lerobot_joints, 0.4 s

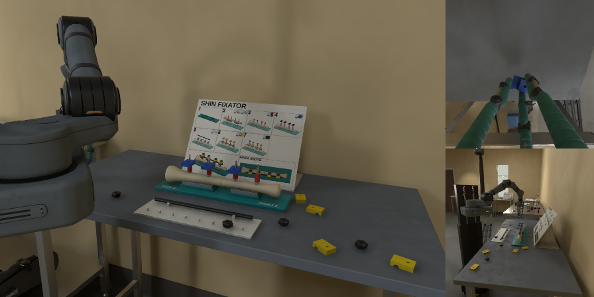R joints -41 -49 52 74 -17 62 -100, 179 564 920, 0 1 -100, -12 -99 -1, 35. Torso joints 799. Base. Camera 109 -679 1273, 43 87 -26, 90 -44 2
{"j1.pos": -40.9, "j2.pos": -49.1, "j3.pos": 52.2, "j4.pos": 73.9, "j5.pos": -16.9, "j6.pos": 62.4, "j7.pos": -100.3, "grip.pos": 28, "t1.pos": 798.9, "forward.pos": 0.0, "left.pos": 0.0, "turn_left.pos": 0.0}

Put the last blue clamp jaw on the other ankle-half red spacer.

{"j1.pos": -30.0, "j2.pos": -52.2, "j3.pos": 40.5, "j4.pos": 86.5, "j5.pos": -17.0, "j6.pos": 62.0, "j7.pos": -79.8, "grip.pos": 21, "t1.pos": 798.8, "forward.pos": 0.0, "left.pos": 0.0, "turn_left.pos": 0.0}
